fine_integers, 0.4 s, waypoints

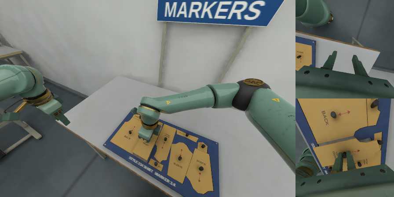R 393 -4 62, 0 0 -100, 90 -44 0, 13. L 423 381 157, 0 0 -100, 44 90 0, 49. Base. Camera 172 1 523, 73 1 -68, 1 -100 0
39273,-449,6170,-26629,-16632,-22,1276,42274,38138,15671,-7035,-30616,14,4873,0,0,0

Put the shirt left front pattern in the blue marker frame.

39295,-429,4374,-26619,-16631,-23,0,42274,38119,15676,-7033,-30616,13,4873,0,2,0
